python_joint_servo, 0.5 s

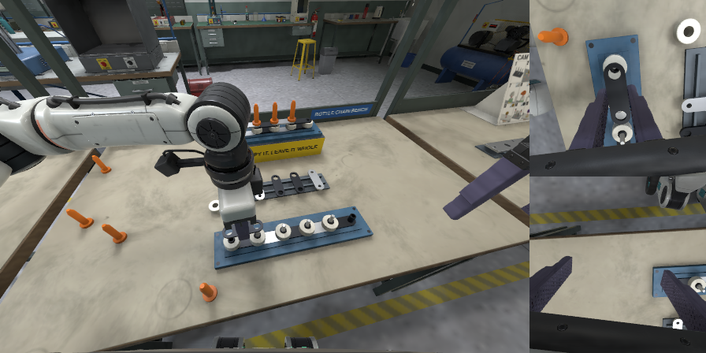R joints 110 85 -80 120 -72 114 -140, 315 -390 198, 0 0 -100, 0 100 0, 128. L joints 93 24 -84 118 96 -95 18, 339 50 93, 0 0 -100, 97 24 0, 28. Torso joints 332. Base. Camera 150 0 452, 69 0 -72, 0 -100 0
right.servo_j([1.920, 1.476, -1.396, 2.098, -1.259, 1.998, -2.448])
right.gripper.move(0.128)
left.servo_j([1.628, 0.421, -1.473, 2.058, 1.673, -1.652, 0.312])
left.gripper.move(0.028)
torso.move(0.332)
base.move(0.000, 0.000, 0.000)

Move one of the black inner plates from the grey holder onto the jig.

left.servo_j([1.589, 0.421, -1.505, 2.075, 1.621, -1.625, 0.301])
left.gripper.move(0.017)
